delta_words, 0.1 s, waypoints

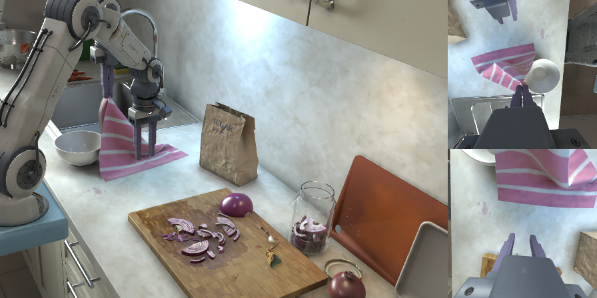R -163 679 1290, 0 100 0, 76 0 65, 32. L -288 564 1423, 0 100 0, -83 0 -57, 2. Camera 780, 4 45 89, 100 -8 0

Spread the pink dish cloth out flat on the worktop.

R left 98 down 30 away 9 cw 14 L right 0 close 1
